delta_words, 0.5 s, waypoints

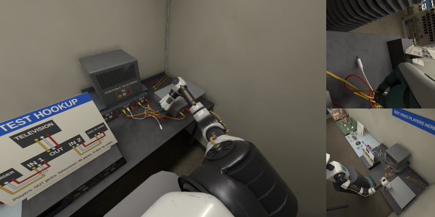R -5 574 518, -47 86 21, -42 0 -91, 0, tips 14 42 124, 17 51 126, 7 45 63, -10 43 56, -22 42 51. Base. Head -38 45. Camera 668, 1 73 69, 100 -1 0

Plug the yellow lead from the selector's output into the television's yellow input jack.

R right 10 up 1 near 11 cw 1 open 1t503517494i502483492m500500500r500500500l500500500 B500500500
